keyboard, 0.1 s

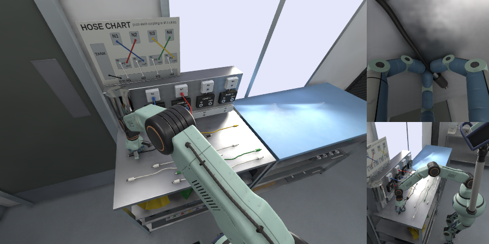R -269 696 440, -10 99 -3, -68 -9 -73, 8, tips 0 -13 132, 12 6 133, -9 4 133. Base. Head -15 45. Camera 696, 0 71 71, 100 0 0

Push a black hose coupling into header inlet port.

> x3
